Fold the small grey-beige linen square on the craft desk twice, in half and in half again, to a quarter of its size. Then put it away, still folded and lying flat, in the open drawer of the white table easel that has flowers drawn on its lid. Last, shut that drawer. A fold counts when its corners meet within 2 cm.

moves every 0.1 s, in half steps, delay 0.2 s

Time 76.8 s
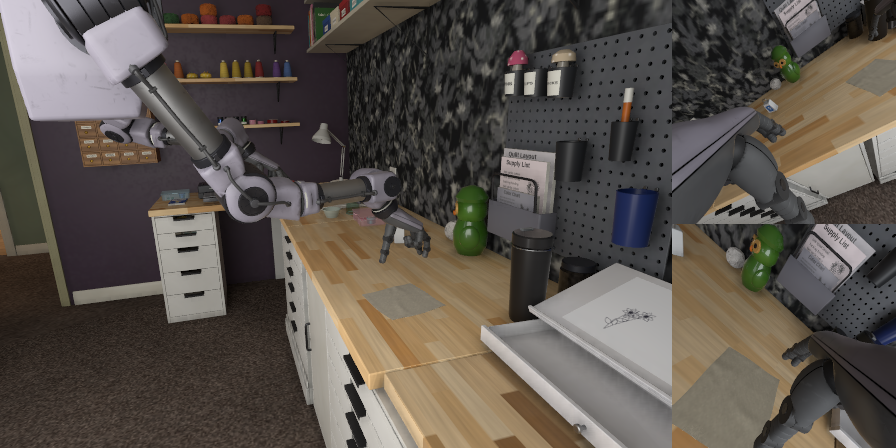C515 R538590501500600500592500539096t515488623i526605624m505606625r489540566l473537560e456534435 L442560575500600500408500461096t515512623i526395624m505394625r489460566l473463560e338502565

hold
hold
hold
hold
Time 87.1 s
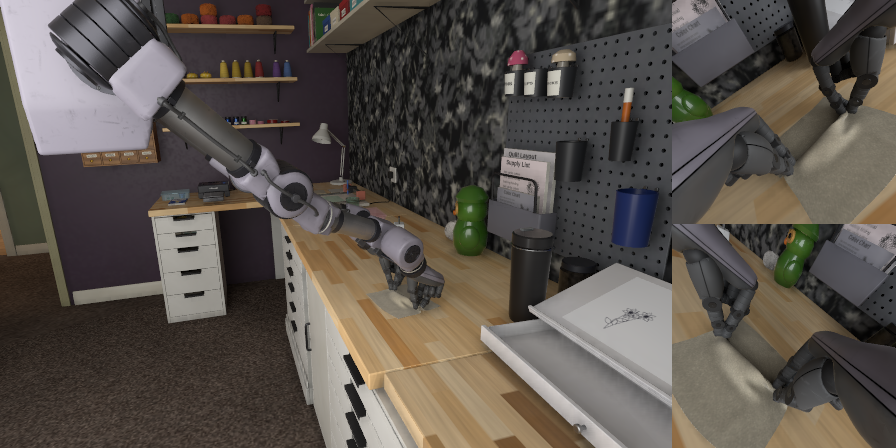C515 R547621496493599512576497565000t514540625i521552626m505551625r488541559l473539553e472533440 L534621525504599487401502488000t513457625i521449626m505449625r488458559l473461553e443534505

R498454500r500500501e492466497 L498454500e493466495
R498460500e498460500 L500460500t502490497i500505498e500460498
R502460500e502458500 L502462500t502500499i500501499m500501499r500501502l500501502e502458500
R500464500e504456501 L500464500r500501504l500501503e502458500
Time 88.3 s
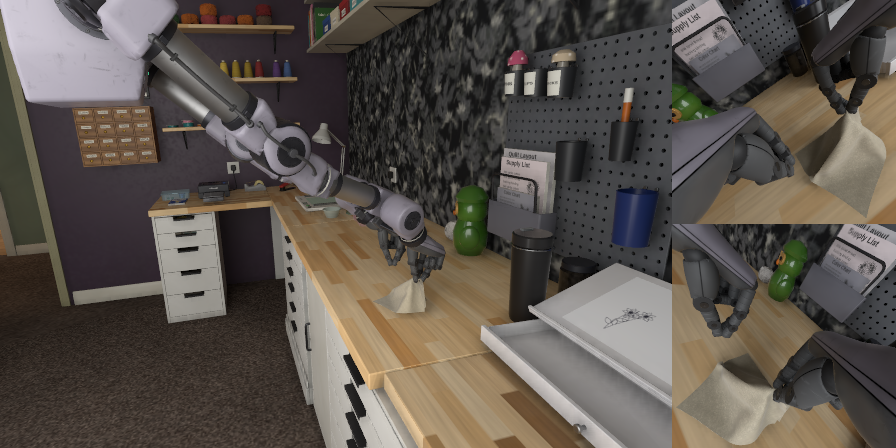C515 R547603496493599512576497565000t514540625i521552626m505552625r488541560l473539554e472515440 L534603525504599487401502488000t514458625i521449625m505449625r489460564l473462558e443516505

hold
hold
Lt501495498m500501499
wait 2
Lt502495498i500503499m500502499r500500499l500500499
Lt502494499r500500498l500500498
Lr500500498
Lr500500498
Lt501497499i500502499m500501500r500500499
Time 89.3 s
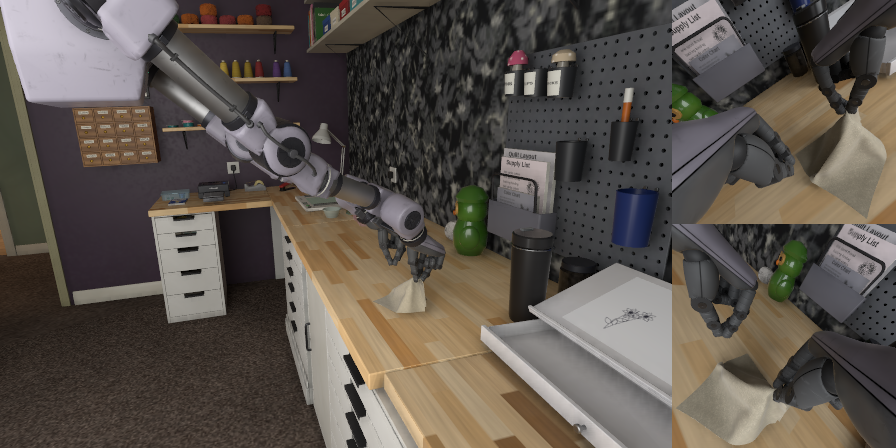C515 R547603496493599512576497565000t514540625i521552626m505552625r488541560l473539554e472515440 L534603525504599487401502488000t514458624i521449626m505449625r489460563l473462557e443516505

Lt501498499i500501500r500500501l500500501
Lr500500502
Lt501496498i500502499r500500502l500500501
Lt501495499i500503499
Lt501495499
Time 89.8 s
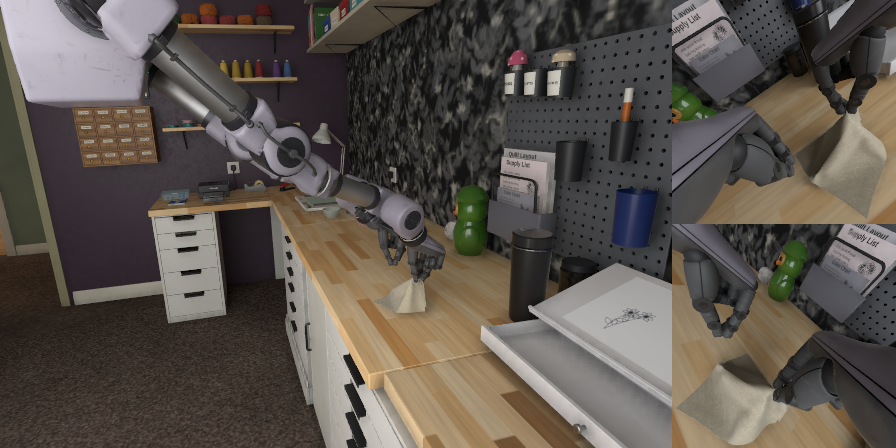C515 R547603496493599512576497565000t514540625i521552626m505552625r488541560l473539554e472515440 L534603525504599487401502488000t514458625i521448626m505449625r489460563l473462557e443516505

Li500503499m500502499r500500499
Lt501496499m500501499
Lt501497499i500502499r500501500
Lr500500501l500500501
hold
Lt501495498m500502499l500501500
Li500503499r500500499l500500499
Lr500500498
Ll500499498
Lr500499498
L501496496t501499499i500499500m500498500r500499500l500500499
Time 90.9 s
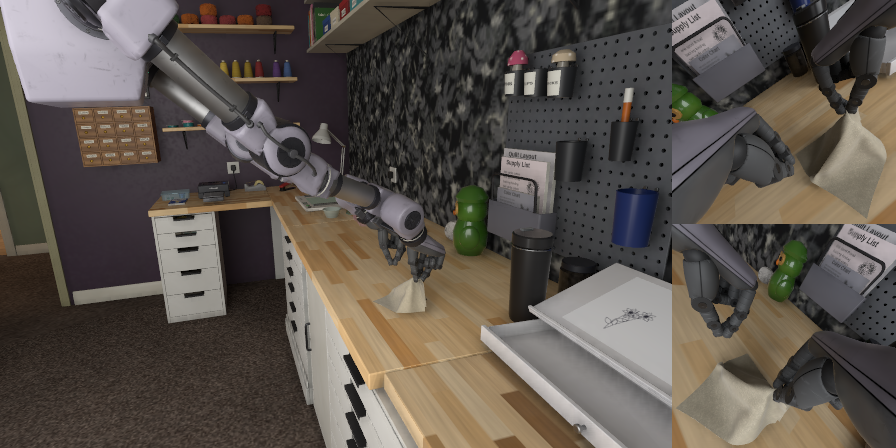C515 R547603496493599512576497565000t514540625i521552626m505552625r488541560l473539554e472515440 L534603525504599487401502488000t514458624i521448626m505449625r489460563l473462557e443516505

R500500500502500500500 L503492490t500509500i501491500m500490500r500500502l500501502
R500500498504500502500 L506488483t500515500i501485500m500485500r500501504l500501504
R500500498504500502500 L509484475500502500500t500515500i501486500m500487500r500501504
R502498498504500501500 L510480471t501508500i501492500
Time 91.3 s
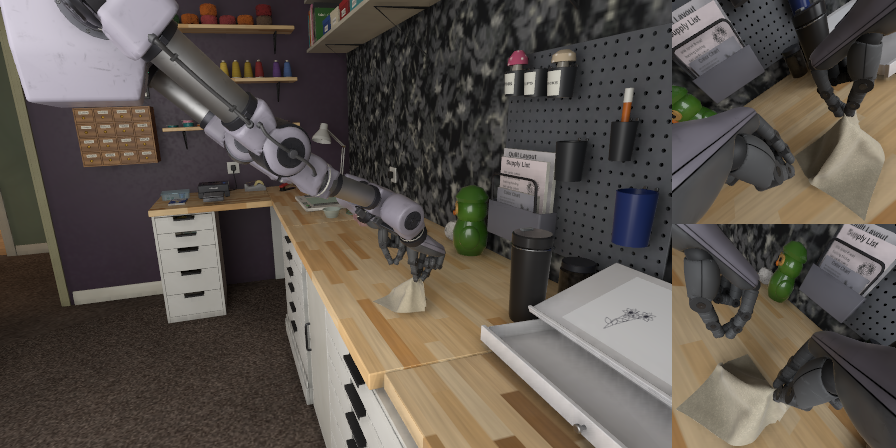C515 R547603496493599513576497564000t514540625i521552626m505552625r488541560l473539554e472515440 L535601524504599487401502488004t514462624i521443625m505443625r489459563l473462557e442516504

R500500500506500501500 L510480471502502498500
L505486476
R500502498502500502500 L504490486
L503494494
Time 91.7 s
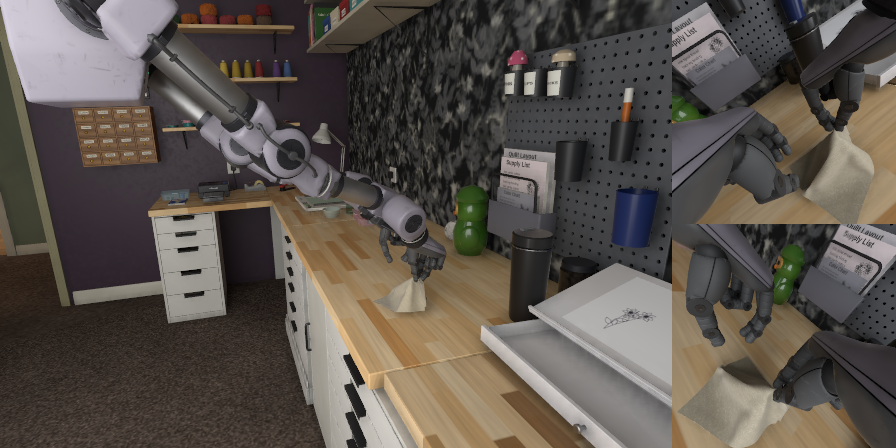C515 R547602496492598516576495564000t514540625i521552626m505552625r488541560l473539554e472515439 L537598518504599488401503490026t515474624i522432625m505433625r489460566l473463559e441518499

hold
hold
hold
L500500500
R500498500
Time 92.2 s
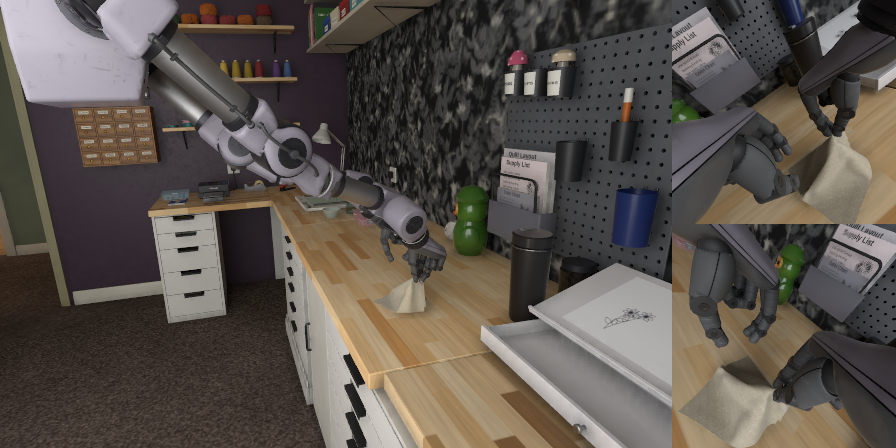C515 R547603496491598517576496564000t514540625i521552626m505552625r488541560l473539554e473515439 L537596517504599488401503490026t515474624i522432625m505433625r489460566l473463560e441519498

Re492514497 L500506500
Re484526496 L500512500e502510502
Re478540495 L500520500e502520502
Re476548495 L500526500e500528500
R500498500e474554495 L500532500e500534500
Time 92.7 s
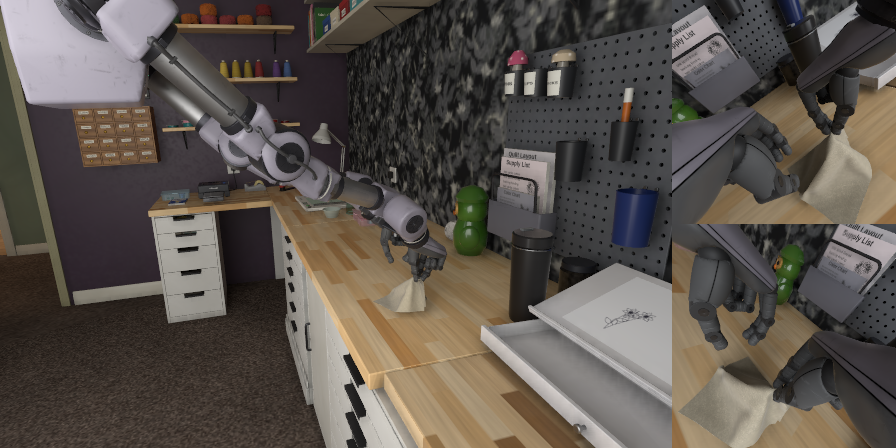C515 R547602496491598517576496564000t514540625i521552626m505552625r488541560l473539554e471518438 L537598517504599487401503490026t515474624i522432625m505433625r489460566l473463560e441519498

Re476554497 L500536500e500538500
Re480554499 L500540500e500540500
Re484552500 L500540500e500542500
Re486548500 L500538500e500540500
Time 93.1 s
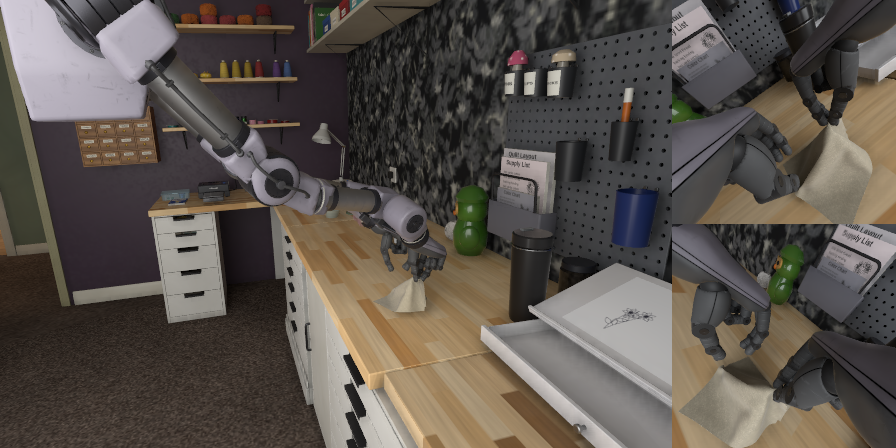C515 R547602496491598517576496564000t514540625i521552626m505552625r488541560l473539554e466529437 L537605517504599487401503490026t515474624i522432625m505433625r489460566l473463560e441526498

R500500500e490542501 L500536500e500538500
R500502500e492536501 L500532500e500532500
Re494528501 L500526500e500526500
Re498520502 L500518500e500518500
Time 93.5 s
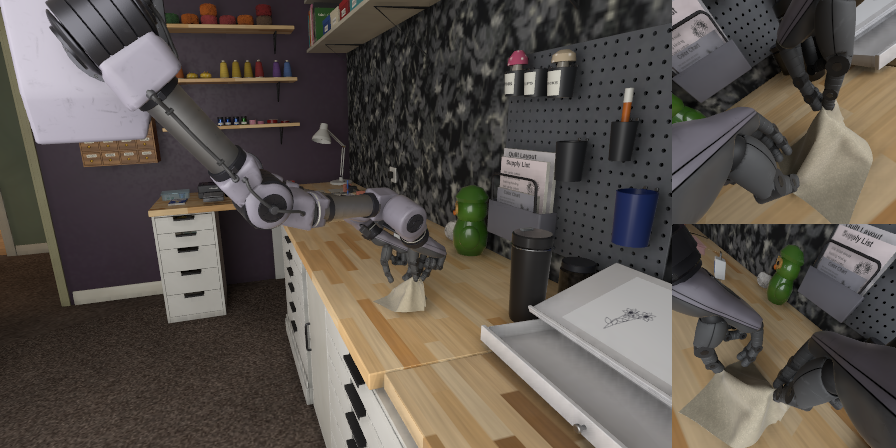C515 R547602496491598517576496564000t514540625i521552626m505552625r488541560l473539554e463539437 L537613517504599487401503490026t515474624i522432625m505433625r489460566l473463560e441534498

L500510500e500512500
hold
hold
R500506500 L500506498
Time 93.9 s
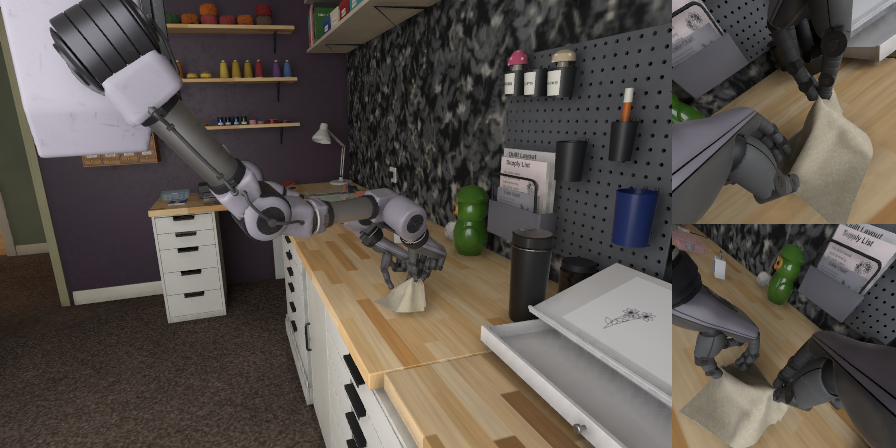C515 R547602496491598517576496564000t514540625i521552626m505552625r488541560l473539554e462544438 L537617517504599488401503490026t515474624i522432625m505433625r489460566l473463560e441539498

R500512500 L501514496498502500500
R500514500 L501518496
R502512500 L500518498
R500510500 L500518498
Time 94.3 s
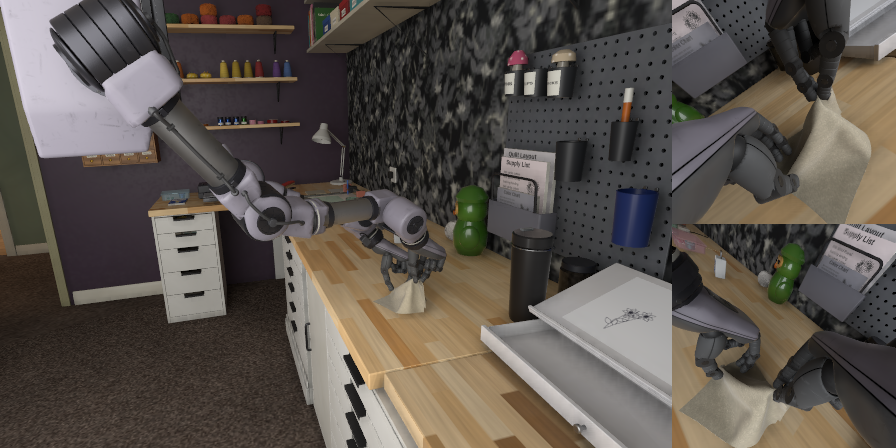C515 R547604496491598517576496564000t514540625i521552626m505552625r488541560l473539554e462543437 L537618516504599487401503490026t515474624i522432625m505433625r489460566l473463560e442538498

R500508498 L500518500
R500506500 L500512500
R500504500 L498508500
Lt499500500
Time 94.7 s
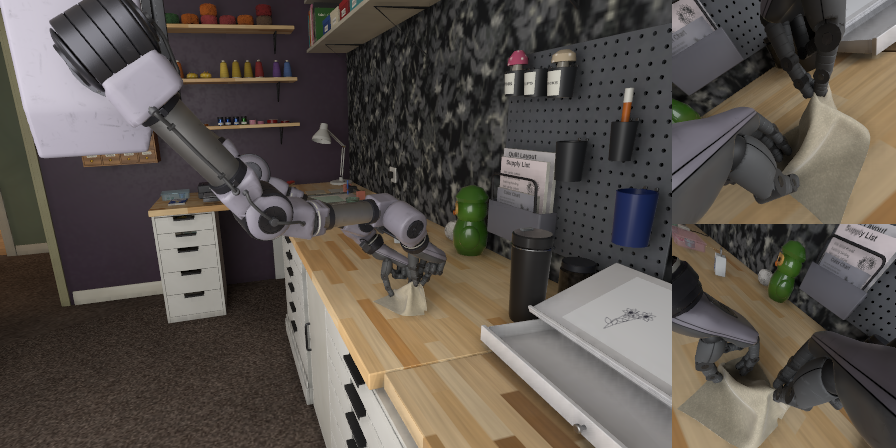C515 R547606496491598517576496564000t514540625i521552626m505552625r488541560l473539554e463543437 L537622516505599487401503490026t516474624i522432625m505433625r489460566l473463560e445534501

Lt499499500
hold
hold
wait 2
R500500500 L496506498i500502500m500501501
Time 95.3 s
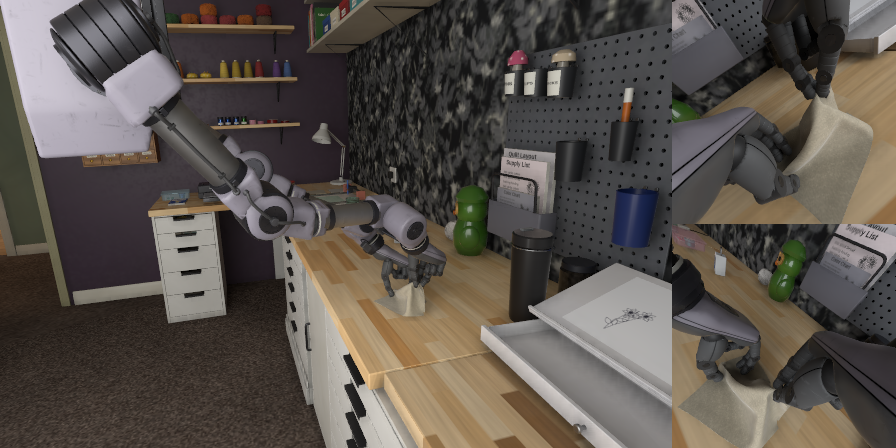C515 R547606496491598517576496564000t514540625i521552626m505552625r488541560l473539554e463543437 L538622516504599487401503490026t516474624i522432625m505433625r489460566l473463560e446533501

Lt499495500i499505500m500504500
Li499505500
Li499506500m500505500
Lt500496500i499506500m500504500
Lt500496500i499506499m500504500
Lt500496500i499506499m500504500
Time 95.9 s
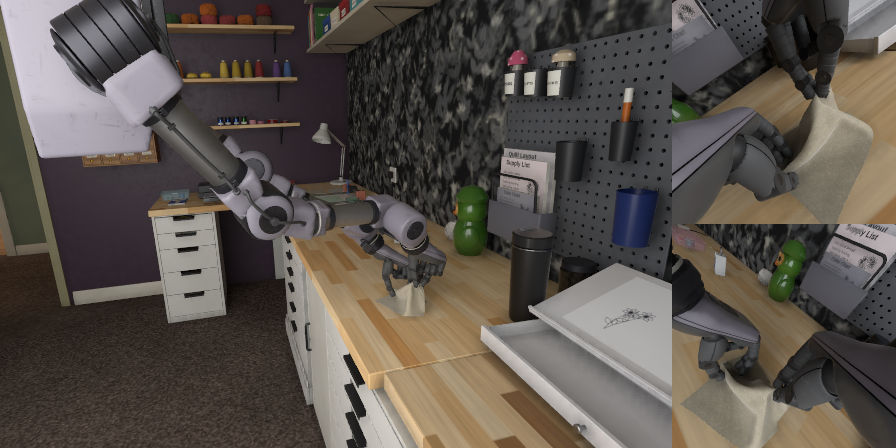C515 R547606496491598517576496564000t514540625i521552626m505552625r488541560l473539554e463543437 L538622516504599487401503490018t515471624i522438626m505437625r489460566l473463560e446533501

Lt500496500i500505500m500504500
Lt500496500m500504500
Lt500496500i500504500m500504500
Lt500496500i500505499m500504500
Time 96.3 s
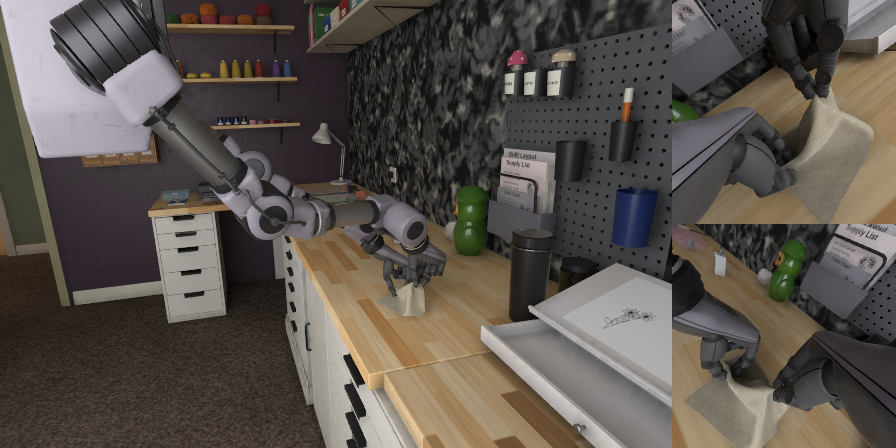C515 R547606496491598517576496564000t514540625i521552626m505552625r488541560l473539554e463543437 L538622516505599487401503490007t515466624i521445625m505442625r489460566l473463560e446533501

Lt500496500i500505499m500504500
Lt500495500i500505499m500504501
L494506499t500498500m500504501
Lt500499499m500505500
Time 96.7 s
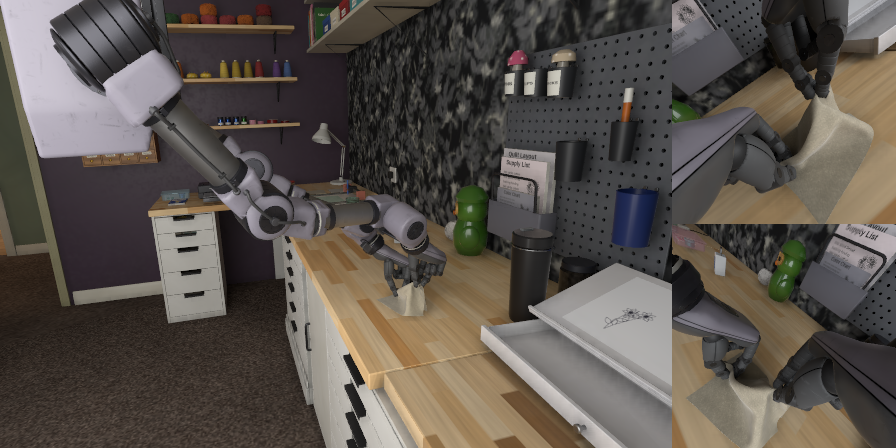C515 R547606496491598517576496564000t514540625i521552626m505552625r488541560l473539554e463543437 L538622516505599487401504490000t515463625i521449625m505447625r489460566l473463560e446533501

Lt500493498i500503499m500501499
Lt500489497i500504498m500502498r500500497l500500498
hold
Lr500500497l500500497
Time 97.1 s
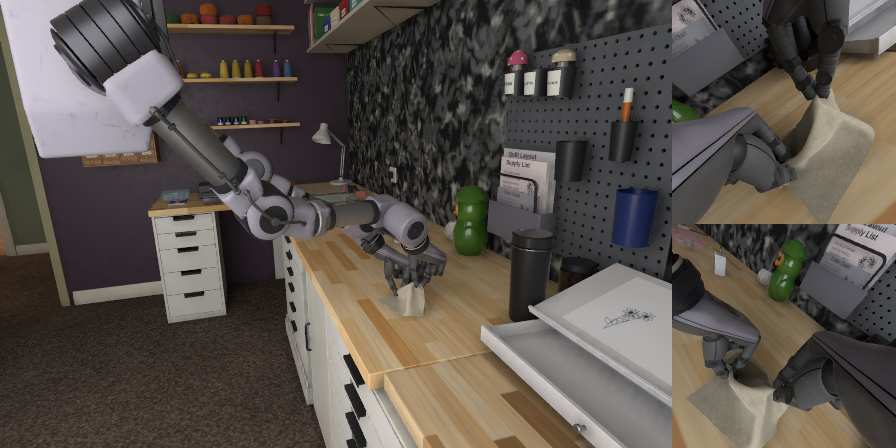C515 R547606496491598517576496564000t514540625i521552626m505552625r488541560l473539554e463543437 L538622516505599487401504491000t515464625i521450626m505451625r489460566l473463560e446533501

Lr500500497
Lr500500497l500500498
Ll500499498
Lr500499498
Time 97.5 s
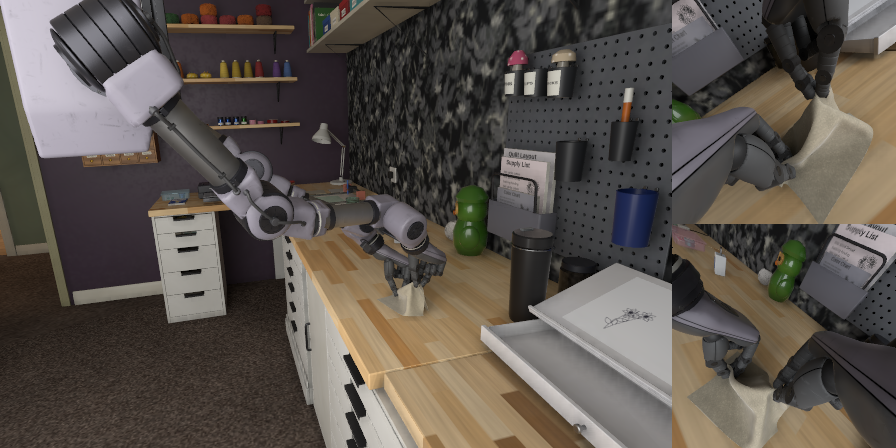C515 R547606496491598517576496564000t514540625i521552626m505552625r488541560l473539554e463543437 L538622516505599487401504490000t515462625i521448626m505450625r489460562l473462556e446533501

Ll500499498
Lr500499499
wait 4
L494502499
L494498503
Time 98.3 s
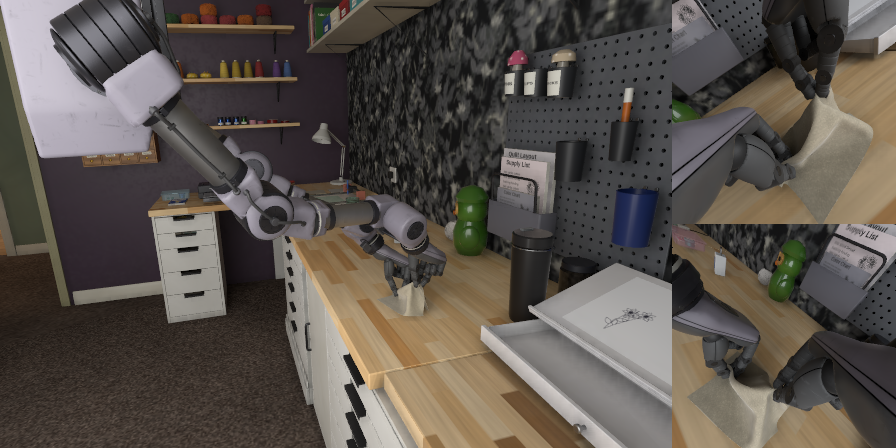C515 R547606496491598517576496564000t514540625i521552626m505552625r488541560l473539554e463543437 L538622516505599487401504490000t515462625i521448626m505449625r488459559l473461553e446533501

L495488507
L496476514
R500496500 L496470518t501492498i500505499
R500494500 L493468521t501493498m500502499l500500501
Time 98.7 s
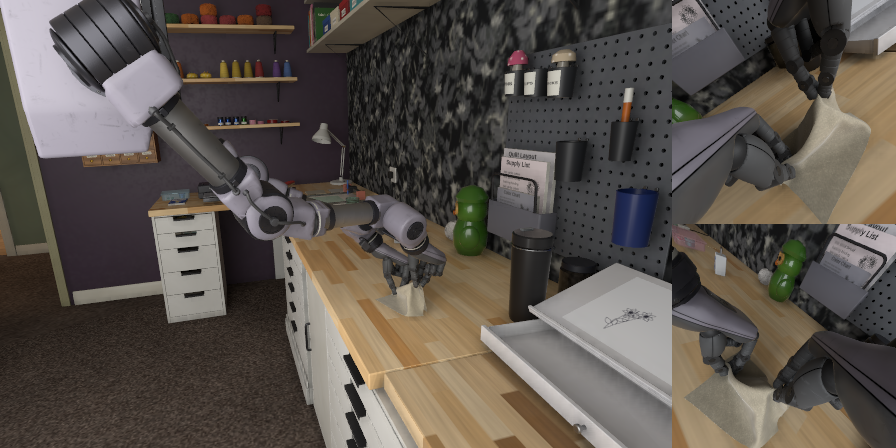C515 R547606496491598517576496564000t514540625i521552626m505552625r488541560l473539554e463543437 L537620517504599487401503491000t514462625i521448626m505449625r488459559l473461553e443536500

R500492500 L493464521r500500501
R500490500 L493462521
R500490500 L496460518
R500490500 L496462514500500502500
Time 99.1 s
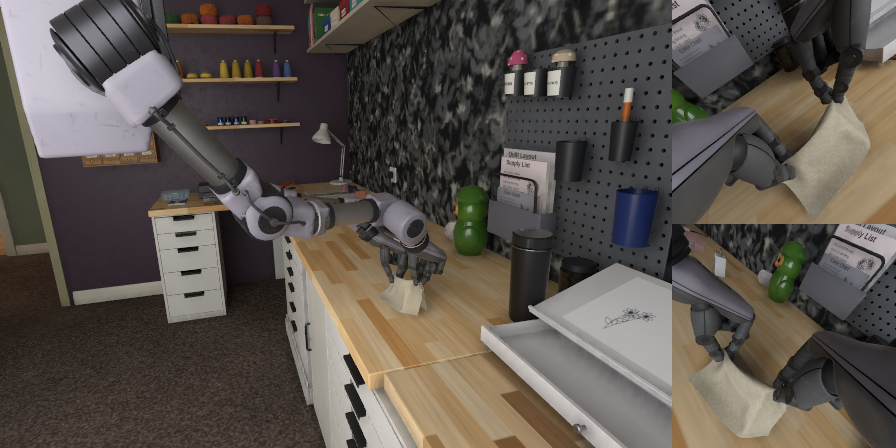C515 R547605496491598517576496564000t514540625i521552626m505552625r488541560l473539554e462543437 L536613522505599487401503490000t514462625i521449626m505449625r488459560l473461554e438541499

R500490500 L499472510
R500494500 L499482506
L499492504
L500498502
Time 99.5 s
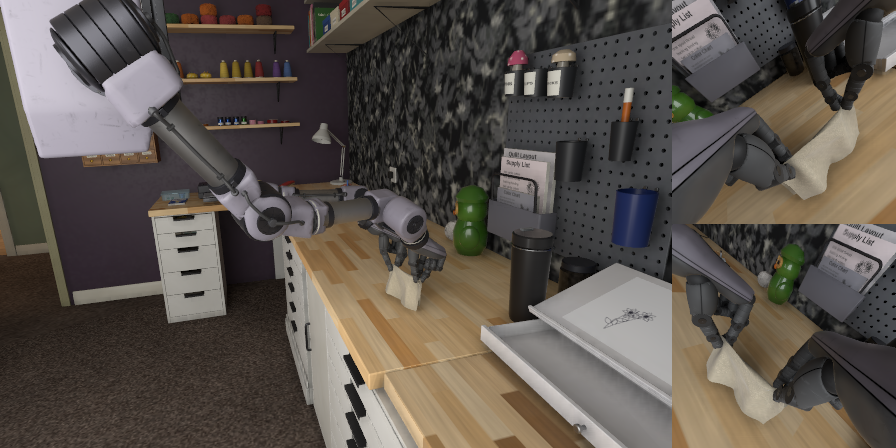C515 R547603496491598517576496564000t514540625i521553626m505552625r488541560l473539554e462543438 L535606524504599487401503490000t514462625i521449626m505449625r488459560l473461554e436543499

hold
Rm500497499 Lt501492498
Rt501508497 Li500505498
Rt501509497 Lt501491497m500503499r500500499
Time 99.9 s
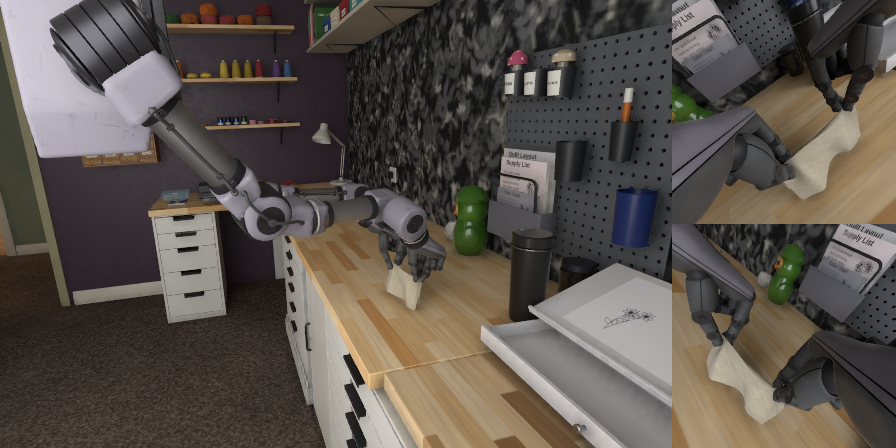C515 R547603496491598517576496564000t514540625i521553626m505552626r488541560l473539554e462543438 L535605524504599487401503490000t515462625i521449626m505449625r488459560l473461554e436543499

Rm500497498r500500499
Rl500500499 Ll500500499
hold
Lt501492498
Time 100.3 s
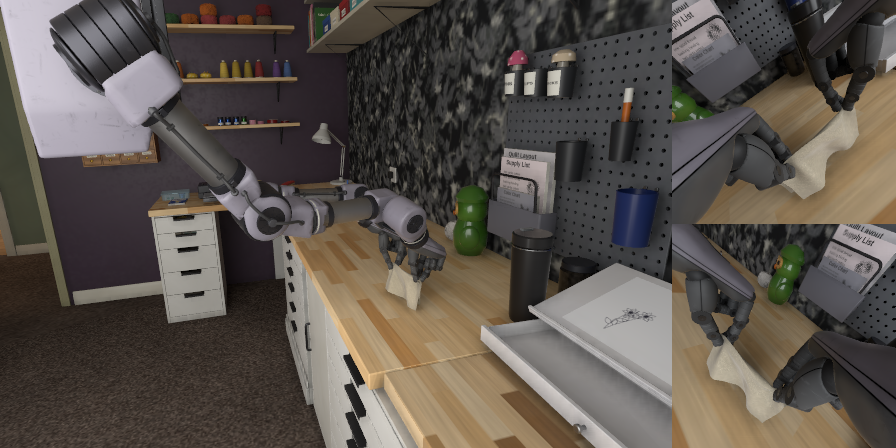C515 R547603496491598517576496564000t514540625i521552626m505551625r488541560l473539554e462543438 L535605524504599487400503490000t515461625i521448626m505449625r488459559l473461554e436543499

hold
hold
hold
hold
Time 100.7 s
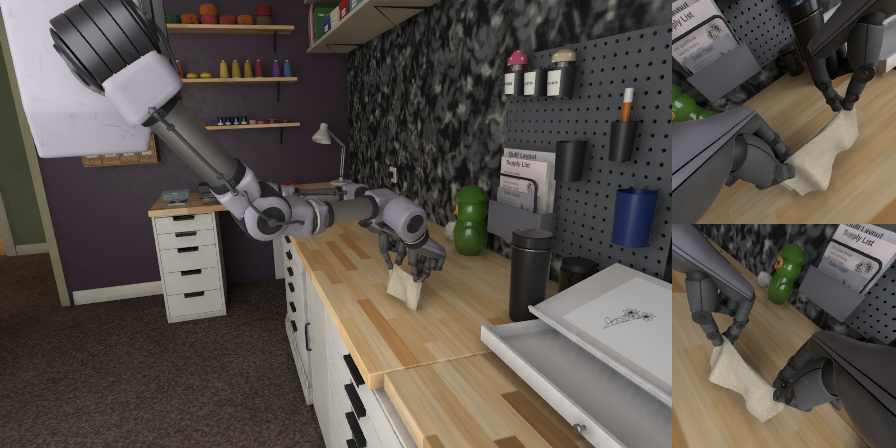C515 R547603496491598517576496564000t514540625i521552626m505551625r488541559l473539553e462543438 L535605524504599487400503490000t515461625i521448626m505449625r488459559l473461553e436543499

hold
hold
hold
hold
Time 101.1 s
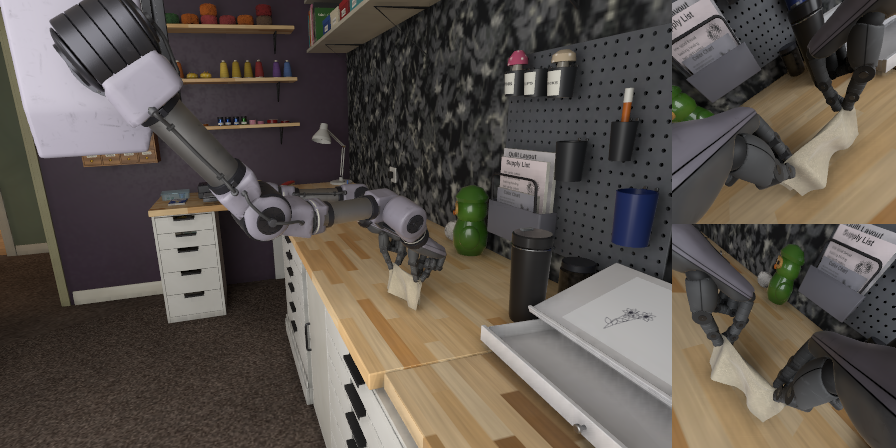C515 R547603496491598517576496564000t514540625i521552626m505551625r488541559l473539553e462543438 L535605524504599487401503490000t515461625i521447626m505449625r488459559l473461553e436543499

Re504490499 Le501490504
Re506480497 L500502502e503478506
R502500498e508470497 Le505468509
Re510464497 Le507464509
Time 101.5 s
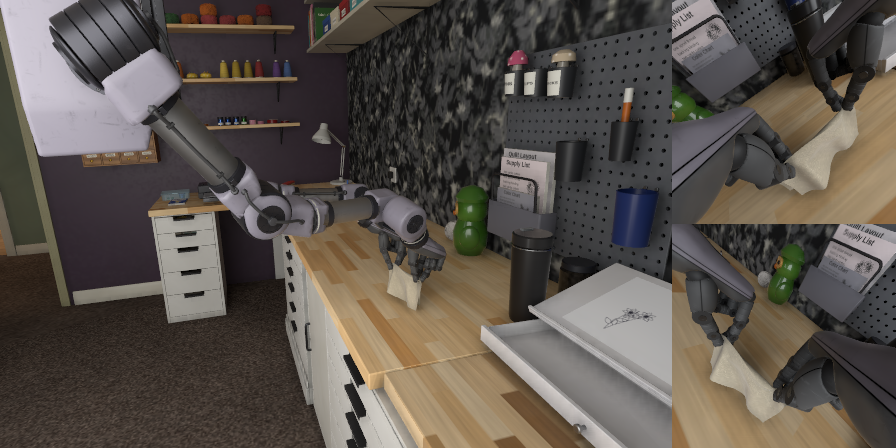C515 R547603496491598517576496564000t514540625i521552626m505551625r488541559l473539553e462543438 L535605524504599486400502490000t515461625i521447626m505449625r488459559l473461553e436542499

R500502498e514458498 L500500500e509454511
Re516452498 Le512450514
Re518450498 Le514446514
Re520450501 Le518444516
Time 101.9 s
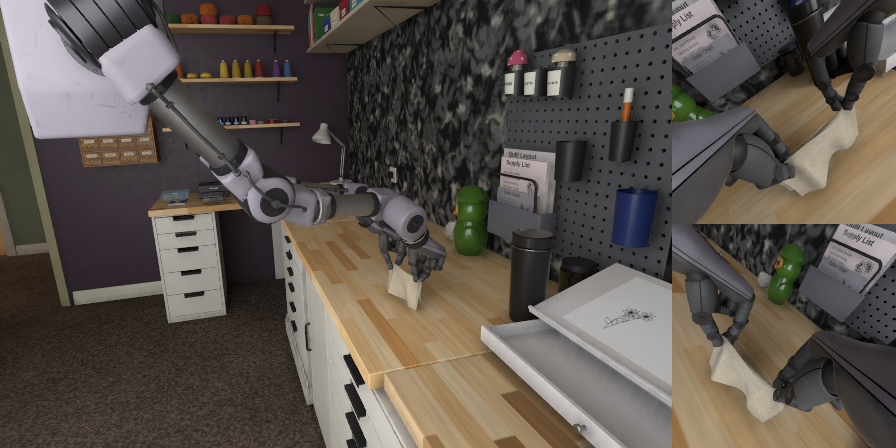C515 R547603496491598517576496564000t514540625i521552626m505551625r488541559l473539553e464535437 L535605524504599486400502490000t515461625i521447626m505449625r488459559l473461553e438534501

Re520454503 L500500502e520448517
R500500500e518458502 Le520450515
Re514468502 Le519460512
R500498498 Le511474507
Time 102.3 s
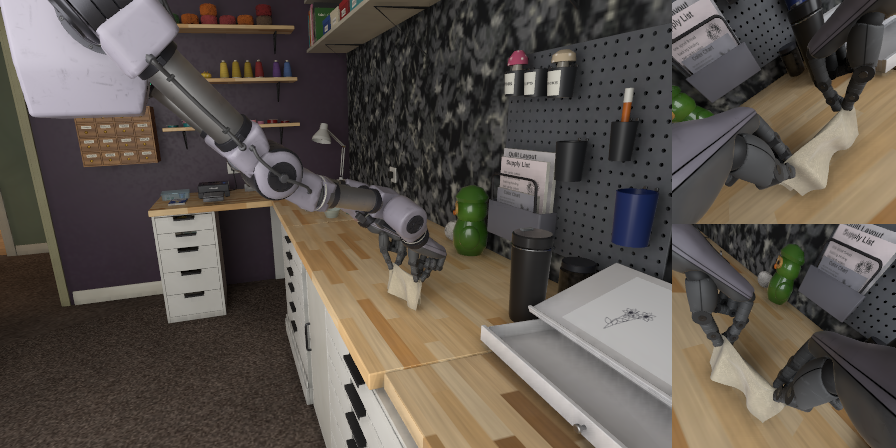C515 R547603496491598517576496564000t514540625i521552626m505551625r488541559l473539553e468525437 L535605524504599486400502490000t515461625i521447626m505449625r488459559l473461553e442522504

R500500498
hold
hold
hold
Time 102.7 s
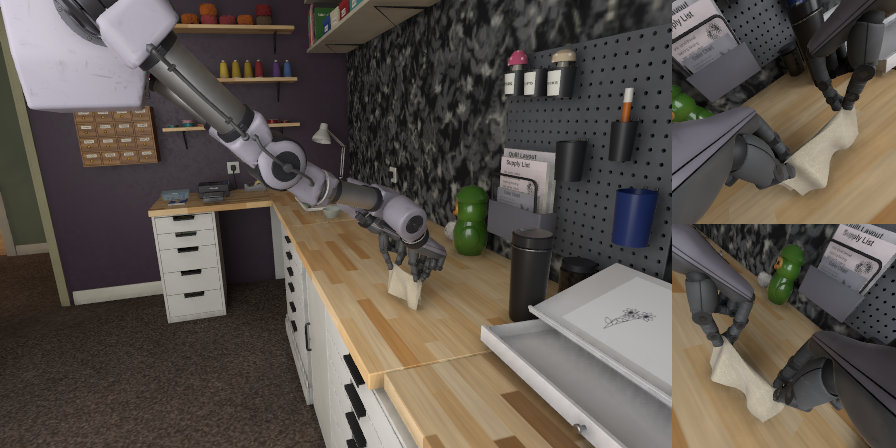C515 R547603496491598517576496564000t514540625i521552626m505551625r488541559l473539553e470520438 L535605524504599486401502490000t515461625i521447626m505449625r488459559l473461553e445516506

hold
hold
hold
hold
hold
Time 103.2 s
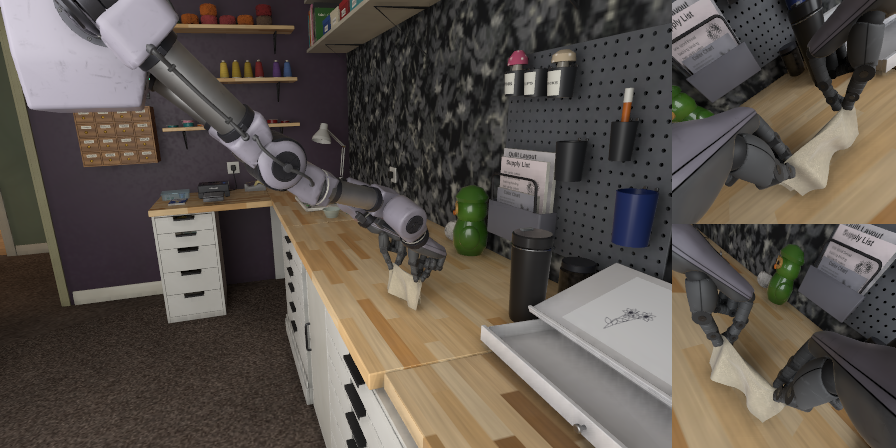C515 R547603496491598517576496564000t514540625i521552626m505551625r488541559l473539553e470520438 L535605524504599487401503490000t515461625i521447626m505449625r488459559l473461553e445516506

R502498500501500494500 L502498502503500494500
R504498501504500488500 L506498503504500488500
R506498501505500480500 L506502503507500481500
R512494504506500472500 L511500507512500473500
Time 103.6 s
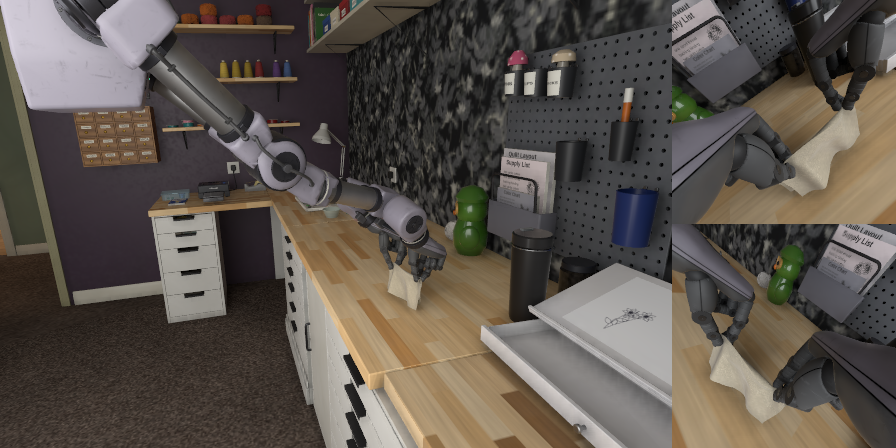C515 R547602496493598517576494564000t514540625i521552626m505551625r488541559l473539553e469521438 L535605525506599487401504490000t515461625i521447626m505449625r488459559l473461553e444517505

R509496505508500469500 L511500507514500470500
R507498505511500465500 L509500507514500468500
R506498503513500465500 L507502505514500468500
R502500500512500467500 L504502502514498468500
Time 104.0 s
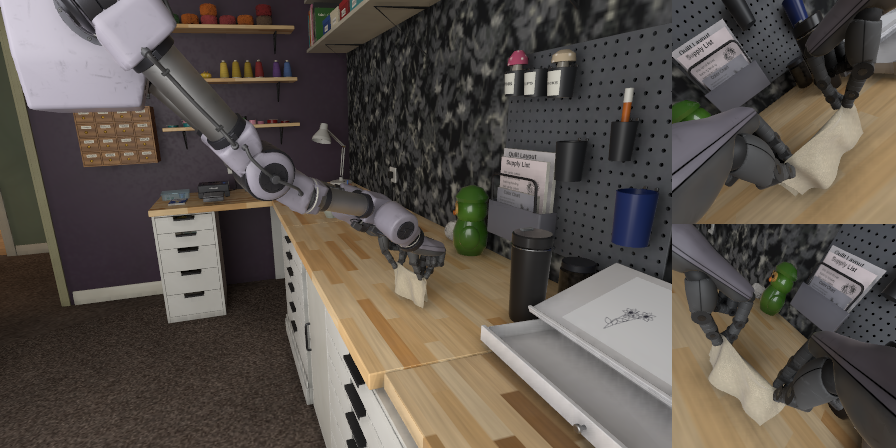C515 R550602497510597522574478564000t514540625i521553626m505551625r488541559l473539553e464525437 L538605526523597494403522492000t515461625i521447626m505450625r488459559l473461553e439522503

R500500498512500471500 L500502502512498471500
R497502496509500477500 L496502501509500477500
R496502498509500481500 L496500501509500479500
R493504495508500483500 L492502499507500481500
